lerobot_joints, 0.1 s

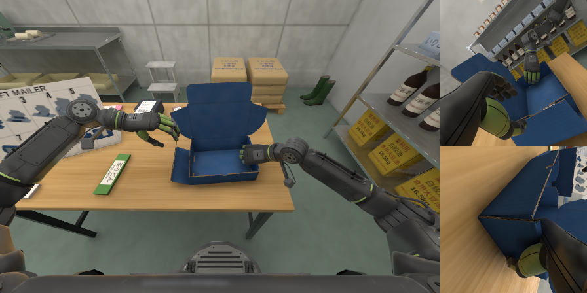R joints 38 47 -51 114 58 -53 -57, 483 -131 20, 61 -5 -79, -7 99 -11, 6, tips 13 37 123, 21 57 124, 4 58 124, -13 59 121, -28 59 109. L joints 46 60 -38 103 122 -63 -57, 446 180 171, 10 -45 -89, -13 88 -46, 48, tips 16 -17 124, 21 -78 125, 4 -81 125, -12 -82 122, -28 -84 109. Torso joints 351. Base. Head 0 49. Camera 98 1 537, 66 0 -75, 0 -100 0
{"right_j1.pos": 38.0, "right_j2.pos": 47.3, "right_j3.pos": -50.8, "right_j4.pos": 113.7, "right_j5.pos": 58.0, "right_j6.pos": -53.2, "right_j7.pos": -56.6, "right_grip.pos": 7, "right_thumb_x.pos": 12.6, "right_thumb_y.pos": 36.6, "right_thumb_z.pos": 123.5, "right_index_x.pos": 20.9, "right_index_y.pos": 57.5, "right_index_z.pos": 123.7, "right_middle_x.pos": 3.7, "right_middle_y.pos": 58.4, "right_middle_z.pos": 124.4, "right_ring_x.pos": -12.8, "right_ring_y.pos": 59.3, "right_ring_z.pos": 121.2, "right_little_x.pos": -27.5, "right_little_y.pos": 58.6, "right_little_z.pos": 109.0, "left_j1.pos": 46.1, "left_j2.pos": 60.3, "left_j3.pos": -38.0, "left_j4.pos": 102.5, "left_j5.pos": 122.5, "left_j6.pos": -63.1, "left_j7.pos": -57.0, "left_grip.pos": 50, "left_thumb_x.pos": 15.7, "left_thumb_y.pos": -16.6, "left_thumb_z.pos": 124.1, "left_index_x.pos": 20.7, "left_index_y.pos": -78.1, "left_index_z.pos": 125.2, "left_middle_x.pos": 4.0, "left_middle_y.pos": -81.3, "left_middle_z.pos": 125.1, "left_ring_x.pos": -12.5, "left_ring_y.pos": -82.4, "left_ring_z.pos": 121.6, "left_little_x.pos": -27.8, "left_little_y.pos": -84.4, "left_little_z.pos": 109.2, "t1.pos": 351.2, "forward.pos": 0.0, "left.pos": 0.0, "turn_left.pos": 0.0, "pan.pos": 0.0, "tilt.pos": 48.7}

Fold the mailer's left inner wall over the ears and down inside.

{"right_j1.pos": 37.5, "right_j2.pos": 47.2, "right_j3.pos": -51.2, "right_j4.pos": 113.1, "right_j5.pos": 57.8, "right_j6.pos": -52.6, "right_j7.pos": -57.3, "right_grip.pos": 0, "right_thumb_x.pos": 12.6, "right_thumb_y.pos": 45.3, "right_thumb_z.pos": 120.6, "right_index_x.pos": 20.8, "right_index_y.pos": 56.5, "right_index_z.pos": 123.7, "right_middle_x.pos": 3.7, "right_middle_y.pos": 58.5, "right_middle_z.pos": 124.5, "right_ring_x.pos": -12.8, "right_ring_y.pos": 59.2, "right_ring_z.pos": 121.2, "right_little_x.pos": -27.4, "right_little_y.pos": 58.6, "right_little_z.pos": 109.0, "left_j1.pos": 35.3, "left_j2.pos": 67.5, "left_j3.pos": -29.9, "left_j4.pos": 101.3, "left_j5.pos": 134.4, "left_j6.pos": -61.1, "left_j7.pos": -66.0, "left_grip.pos": 51, "left_thumb_x.pos": 14.7, "left_thumb_y.pos": -13.6, "left_thumb_z.pos": 124.1, "left_index_x.pos": 20.7, "left_index_y.pos": -80.1, "left_index_z.pos": 125.2, "left_middle_x.pos": 4.0, "left_middle_y.pos": -79.7, "left_middle_z.pos": 125.0, "left_ring_x.pos": -12.5, "left_ring_y.pos": -80.6, "left_ring_z.pos": 121.6, "left_little_x.pos": -27.8, "left_little_y.pos": -83.1, "left_little_z.pos": 109.2, "t1.pos": 350.5, "forward.pos": 0.0, "left.pos": 0.0, "turn_left.pos": 0.0, "pan.pos": 0.1, "tilt.pos": 48.7}
